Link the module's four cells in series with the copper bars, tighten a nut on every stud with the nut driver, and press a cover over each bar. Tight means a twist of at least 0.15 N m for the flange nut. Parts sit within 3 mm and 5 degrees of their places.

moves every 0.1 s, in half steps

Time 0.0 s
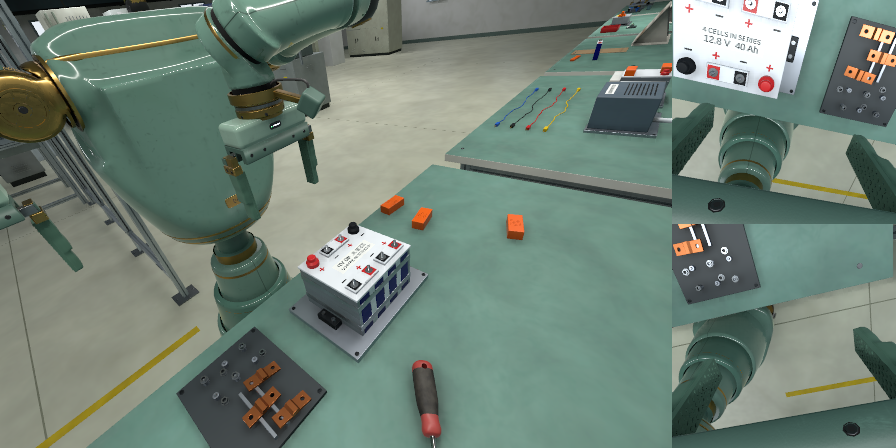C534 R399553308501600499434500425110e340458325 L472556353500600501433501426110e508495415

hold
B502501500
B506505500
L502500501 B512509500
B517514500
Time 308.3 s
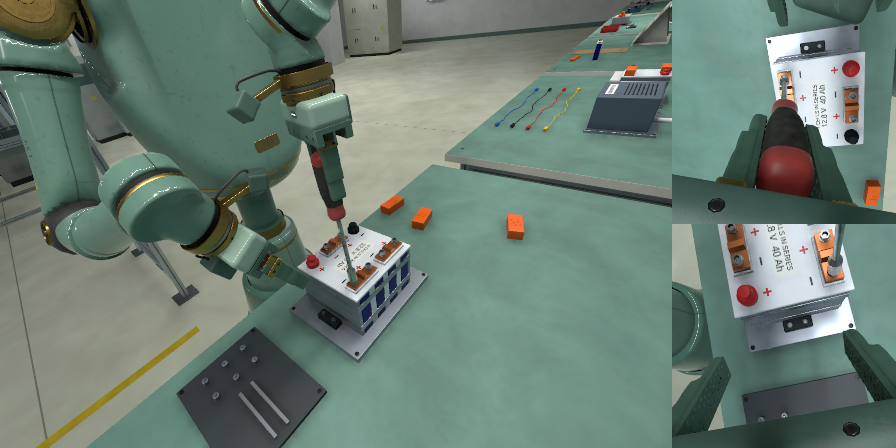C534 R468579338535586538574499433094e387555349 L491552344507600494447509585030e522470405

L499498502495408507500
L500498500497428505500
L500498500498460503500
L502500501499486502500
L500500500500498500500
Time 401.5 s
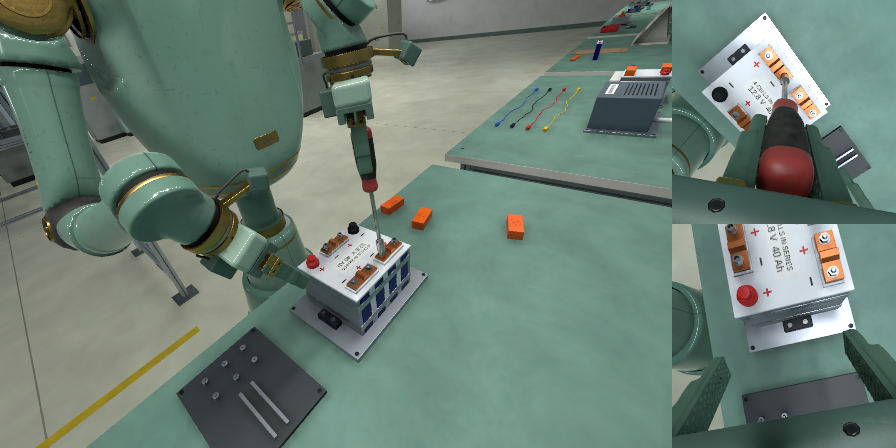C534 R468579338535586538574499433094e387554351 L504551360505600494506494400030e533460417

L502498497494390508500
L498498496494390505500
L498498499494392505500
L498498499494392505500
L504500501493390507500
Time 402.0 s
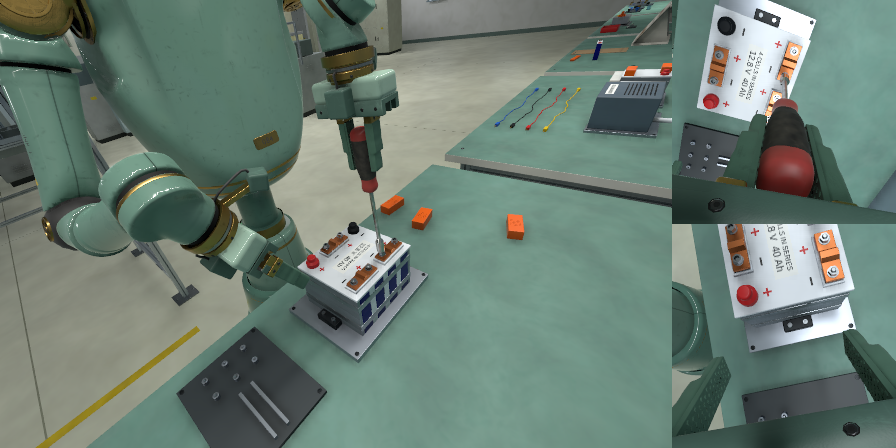C534 R468579338535586538574499433094e387554351 L504551359505600494586493450030e534463418

L504500501493388507500
L501500498494390505500e503506502
L503498500495390507500
L500498500494390505500
L503498502493390507500
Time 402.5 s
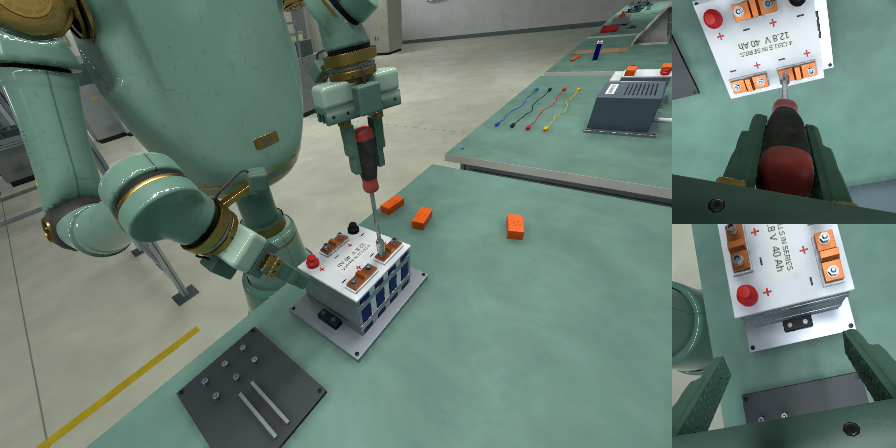C534 R468579338535586538574499433094e387554350 L505551359506600494589498546030e535466419

L500500503494390505500
L505498503494390508500
L500498503495392507500
L499498504494390505500
L499500504494390505500
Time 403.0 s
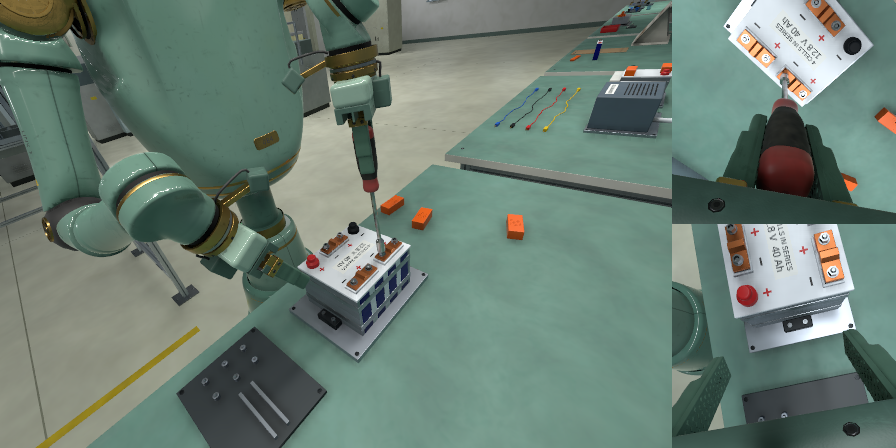C534 R468579338535586538574499433094e387554350 L506551360506600494510506599030e538470420

L501500506493390507500
L499500504493390507500e507516507
L499500502495394507500
L499498504495408507500
L499498502497428505500
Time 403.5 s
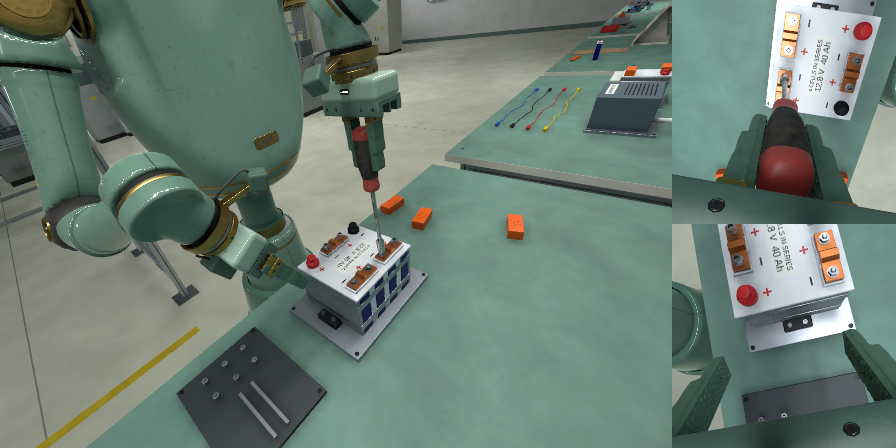C534 R468579337535586538574499433094e387554351 L506551361506600494428509568030e539475422

L500500503498458503500
L500500500
hold
hold
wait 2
L499500502
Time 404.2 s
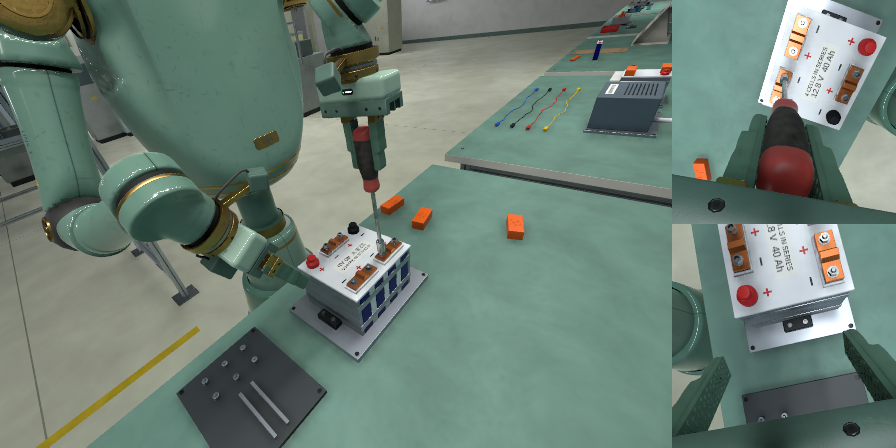C534 R468579338535586538574499433094e387554351 L506551361506600494420508559030e540476422

L499502502
hold
L500502500
L501502498
L502502497
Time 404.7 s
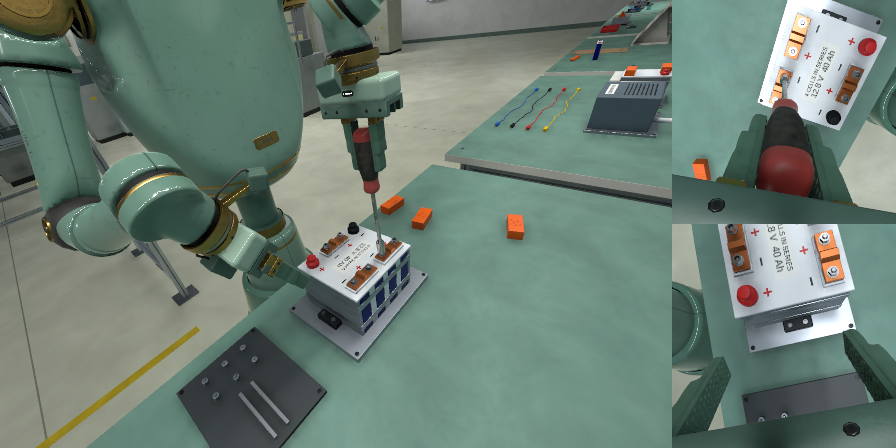C534 R468579338535586538574499433094e387554351 L506552360506600494420508559030e540476422

hold
L503502500498510499500
L502502497500520497500
L504502498500534497500
L501498498501544496500
